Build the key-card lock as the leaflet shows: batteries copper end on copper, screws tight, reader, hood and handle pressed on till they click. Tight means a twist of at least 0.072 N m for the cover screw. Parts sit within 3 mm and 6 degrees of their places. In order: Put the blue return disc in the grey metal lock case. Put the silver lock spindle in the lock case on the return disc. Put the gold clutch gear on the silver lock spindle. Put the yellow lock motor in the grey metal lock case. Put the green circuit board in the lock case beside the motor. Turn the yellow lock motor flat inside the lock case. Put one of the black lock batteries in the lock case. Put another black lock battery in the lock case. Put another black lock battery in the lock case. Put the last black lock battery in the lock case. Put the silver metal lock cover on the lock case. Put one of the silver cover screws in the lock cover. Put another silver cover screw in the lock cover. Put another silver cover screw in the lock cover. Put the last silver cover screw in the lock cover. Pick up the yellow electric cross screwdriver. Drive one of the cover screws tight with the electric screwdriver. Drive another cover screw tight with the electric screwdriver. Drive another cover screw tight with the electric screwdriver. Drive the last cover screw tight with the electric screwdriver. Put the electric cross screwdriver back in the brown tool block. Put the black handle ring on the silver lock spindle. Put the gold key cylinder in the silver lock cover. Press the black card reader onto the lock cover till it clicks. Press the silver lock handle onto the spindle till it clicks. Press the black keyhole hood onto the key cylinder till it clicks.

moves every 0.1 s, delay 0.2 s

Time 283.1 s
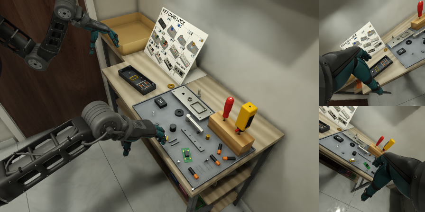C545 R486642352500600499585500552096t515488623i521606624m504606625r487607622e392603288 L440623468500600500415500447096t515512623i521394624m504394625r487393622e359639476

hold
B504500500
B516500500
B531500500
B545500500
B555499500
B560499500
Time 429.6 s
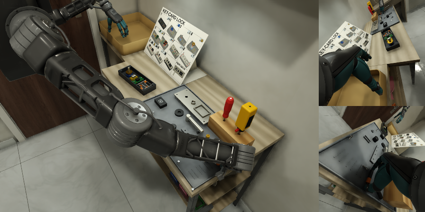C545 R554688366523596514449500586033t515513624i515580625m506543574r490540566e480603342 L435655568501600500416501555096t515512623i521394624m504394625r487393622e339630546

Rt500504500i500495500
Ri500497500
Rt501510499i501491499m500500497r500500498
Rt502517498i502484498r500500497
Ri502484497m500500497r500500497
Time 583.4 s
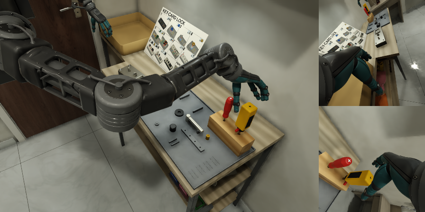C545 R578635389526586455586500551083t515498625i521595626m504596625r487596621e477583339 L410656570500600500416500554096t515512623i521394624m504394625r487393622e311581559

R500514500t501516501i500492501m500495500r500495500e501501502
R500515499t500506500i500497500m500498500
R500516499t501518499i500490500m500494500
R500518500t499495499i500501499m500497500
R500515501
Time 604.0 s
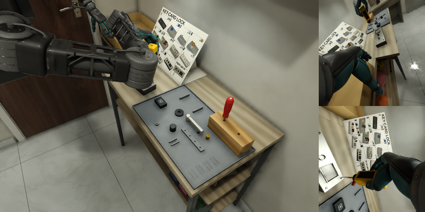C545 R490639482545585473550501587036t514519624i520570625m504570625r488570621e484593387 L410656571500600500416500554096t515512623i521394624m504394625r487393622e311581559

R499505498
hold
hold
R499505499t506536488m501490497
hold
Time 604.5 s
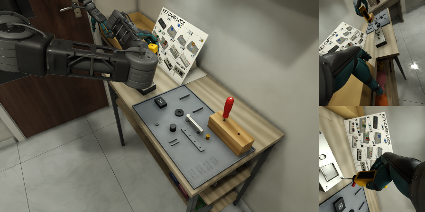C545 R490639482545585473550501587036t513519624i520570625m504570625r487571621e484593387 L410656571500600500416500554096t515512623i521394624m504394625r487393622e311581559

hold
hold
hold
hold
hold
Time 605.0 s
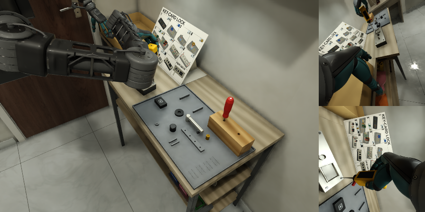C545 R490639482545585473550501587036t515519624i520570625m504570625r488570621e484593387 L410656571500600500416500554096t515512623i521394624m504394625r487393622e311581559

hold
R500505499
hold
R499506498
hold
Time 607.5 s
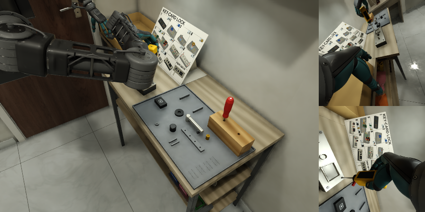C545 R490640482545585473549502587036t515519624i520570625m504570625r488570621e484594387 L410656571500600500416500554096t515512623i521394624m504394625r487393622e311581559

hold
hold
R500503499
hold
hold
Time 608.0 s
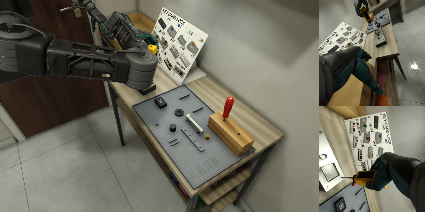C545 R490640482545585473549502587036t515519624i520570625m504570625r488570621e484594387 L410656571500600500416500554096t515512623i521394624m504394625r487393622e311581559

hold
R500504499
R500506499
hold
hold
R499505498
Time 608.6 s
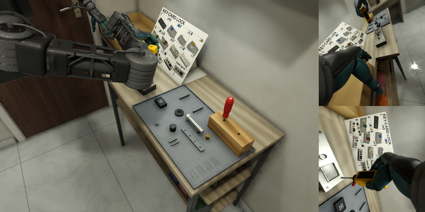C545 R490641482545585473549501587036t513519624i520569625m504570625r488571621e484594387 L410656571500600500416500554096t515512623i521394624m504394625r487393622e311581559

Rt508537488i501483496m500491498r499494498
hold
hold
Rt512539488i499487497r499495499
hold
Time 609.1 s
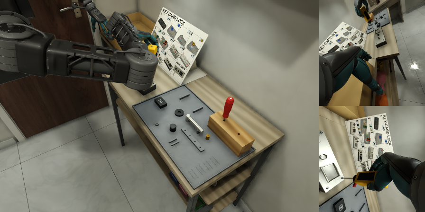C545 R490641482546585475548501588036t509517624i522567624m504570624r487572621e484594386 L410656571500600500416500554096t515512623i521394624m504394625r487393622e311581559

Rt514539487
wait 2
R499504497499498501500
R499503496499494501500t515539487i499486496r500495499
R499503496499492501500
R499502496499492501500
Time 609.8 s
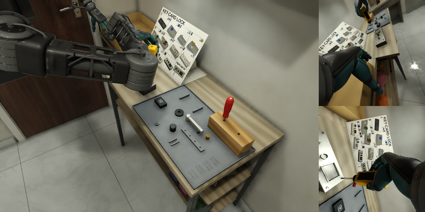C545 R490640482547585477542501591036t512518624i521568625m504570625r487572621e484593384 L411656571500600500416500554096t515512623i521394624m504394625r487393622e311581559

R498501497499494501500t512538487i499483495
R499500498499497501500
R499500499500498501500
R499501499500498500500
R499501499500498500500t507536487i500480494r500496499
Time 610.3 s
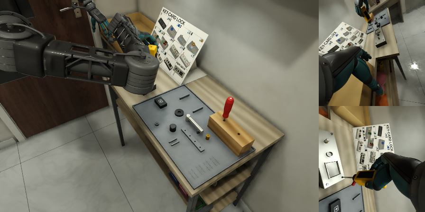C545 R490640481549586482532502595036t517519624i521570625m504571625r487571621e485592379 L410656571500600500416500554096t515512623i521394624m504394625r487393622e311581559

R500501499500498500500
R500501499500498500500
R499501499500498500500
R499501500500498500500t504536488
R499501500500498500500
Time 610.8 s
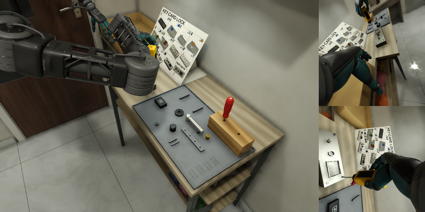C545 R489640481550585484527502596036t519520624i522571625m504570625r487570620e485592378 L410656570500600500416500554096t515512623i521394624m504394625r487393622e311581559

R500501499501497500500
R500501499501497500500t502535488
R500501499500497500500
R500501500500497500500
R500500500500497500500
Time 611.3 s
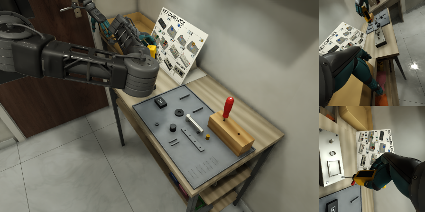C545 R489640480550585487522502598035t519520624i522571625m504570625r487570620e485591376 L410656570500600500416500554096t515512623i521394624m504394625r487393622e311581559

R500500499500497500500t500535488m500490497
hold
hold
hold
R495487505500501500500e502493508
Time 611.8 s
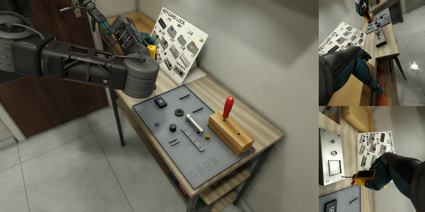C545 R489640480551585489518502598036t519520624i522571625m504570625r487570620e485591375 L410656570500600500416500554096t515512623i521394624m504394625r487393622e311581559

R489474512500503500500t499535488r501496500e503489518
R480467522500505500500e502489533
R474471529500507500500e499491545
R468479534500508500500e494496554
R466487536500509500500t499535488r501495498e489498557
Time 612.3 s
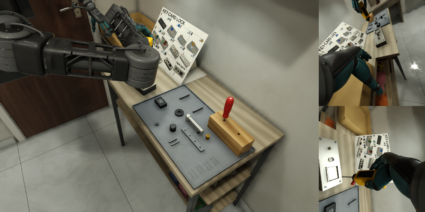C545 R482629488549586485525503597036t518520624i522571625m504571625r487570621e486587387 L410656570500600500416500554096t515512623i521394624m504394625r487393622e311581559

R464494538500509500500e484499558
R464497538500509500500e479500557
R464503538500509500500e474503555
R464508537500508500500e470505551
R466515535500508499500t498535488r500496499e467508546
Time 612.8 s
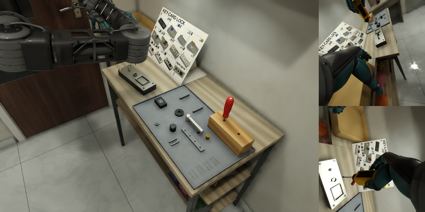C545 R463627507545586477541503591036t517520624i522571625m504571625r488570621e476587417 L410656570500600500416500554096t515512623i521394624m504394625r487393622e311581559

R469519531500507499500e467509539
R480518520500505500500e478507523
R493511508
R501506501
hold
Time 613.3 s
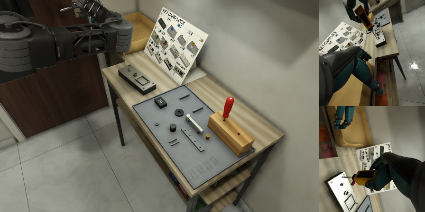C545 R450635520543586471550504586036t516520624i522571625m504571626r487571621e463591433 L410656571500600500416500554096t515512623i521394624m504394625r487393622e311581559

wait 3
R500499500
hold
hold
R504500503
R509501507t498535488m501489496r501495499
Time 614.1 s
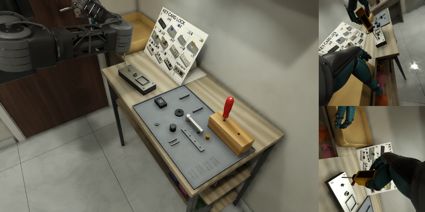C545 R450636520543586472550504587036t516520624i522571625m504571626r487571621e463591433 L410656570500600500416500554096t515512623i521394624m504394625r487393622e311581559

R511501509
R510501508
R507502505
R504504502
R502504501
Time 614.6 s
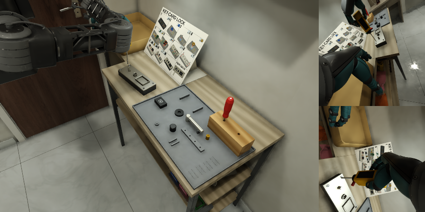C545 R455637523543586471550504587036t514520624i522571625m505571626r488572621e463591434 L410656570500600500416500554096t515512623i521394624m504394625r487393622e311581559

R502503500
R502502500
R502502500
R501504501
R501506500t501535489
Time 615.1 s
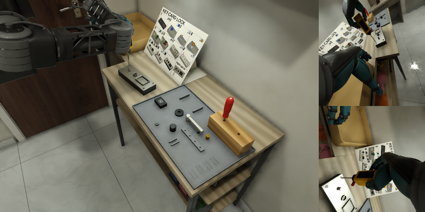C545 R456639523543586472550504587036t514520624i522570625m505571626r488572621e463592433 L410656570500600500416500554096t515512623i521394624m504394625r487393622e311581559

hold
R499505498
Rt505536488
hold
hold
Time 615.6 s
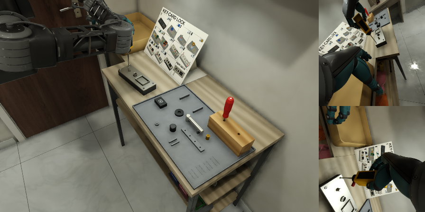C545 R457639524543586472550503587036t512519624i522569625m505571625r488572621e462592433 L410656571500600500416500554096t515512623i521394624m504394625r487393622e311581559

hold
hold
hold
R498505498t505536488i498482495m500490497
hold
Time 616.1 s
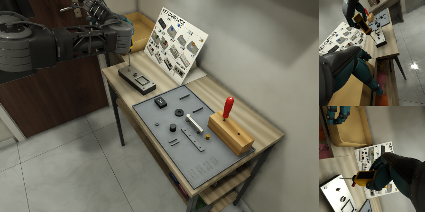C545 R456639523543586472550503587036t513519624i522569625m505571625r488572621e462592433 L410656571500600500416500554096t515512623i521394624m504394625r487393622e311581559

hold
hold
hold
hold
R499505498
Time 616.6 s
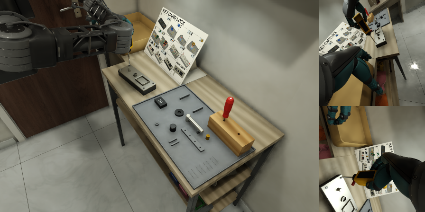C545 R456639523543586472550503587036t515519624i520570625m504571625r487571621e462592433 L410656571500600500416500554096t515512623i521394624m504394625r487393622e311581559

hold
hold
Rt506536488i500480494
hold
hold
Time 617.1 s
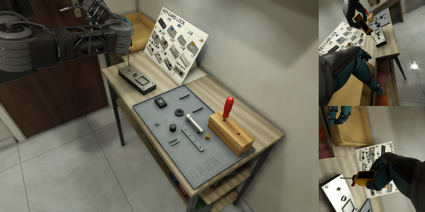C545 R456639523543586472550504587036t514519624i521570625m504571625r487571621e462592433 L410656571500600500416500554096t515512623i521394624m504394625r487393622e311581559

hold
hold
hold
R499505499
R500505499
